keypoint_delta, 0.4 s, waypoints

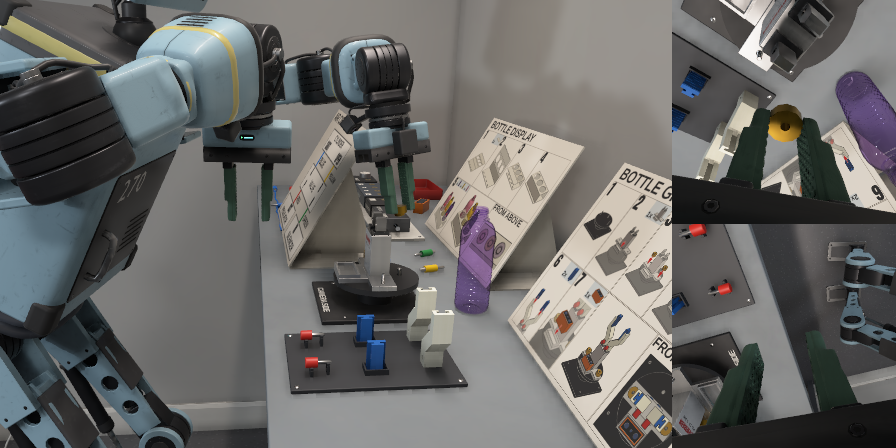R -110 223 821, -1 100 9, -100 0 -7, 33. L 107 239 948, 17 98 -12, 85 -8 52, 22. Base. Camera 425, 1 28 96, 100 -3 0

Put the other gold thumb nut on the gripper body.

R500500500 L503560471444510513482503537 B500500500
